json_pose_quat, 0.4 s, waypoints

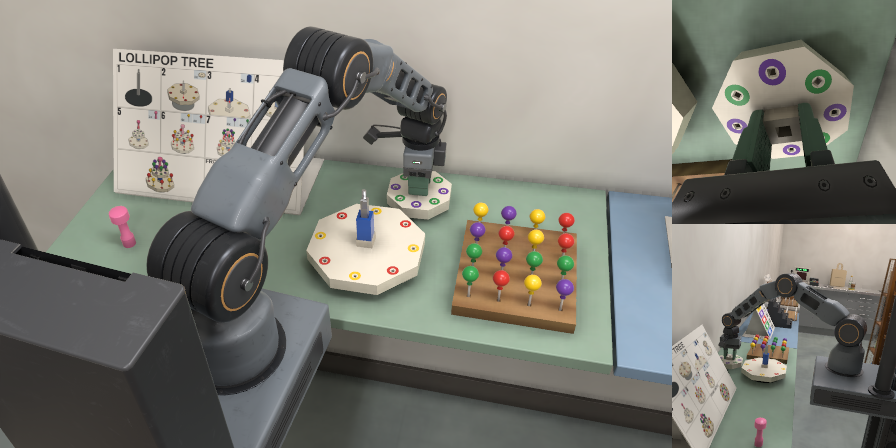R 598 -133 48, -1 0 -100, 99 13 -1, 30. Base. Camera -426 -391 894, 68 30 -67, 35 -94 -6
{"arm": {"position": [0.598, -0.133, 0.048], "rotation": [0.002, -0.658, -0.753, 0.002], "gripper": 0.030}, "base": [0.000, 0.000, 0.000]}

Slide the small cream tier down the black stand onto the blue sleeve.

{"arm": {"position": [0.542, -0.118, 0.177], "rotation": [0.004, -0.660, -0.751, 0.001], "gripper": 0.021}}
